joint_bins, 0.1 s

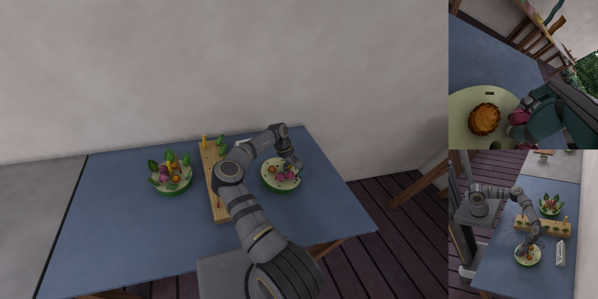R joints -21 90 -82 80 51 82 85, 423 -250 62, -5 6 -100, -77 -64 0, 26, tips 13 18 105, 18 56 105, 3 58 105. Torso joints 593. Base. Camera 18 141 744, 66 -15 -74, -23 -97 0

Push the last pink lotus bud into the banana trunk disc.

127 126 127 129 127 129 127 90 128 127 128 128 129 128 128 129 128 128 128 128 128
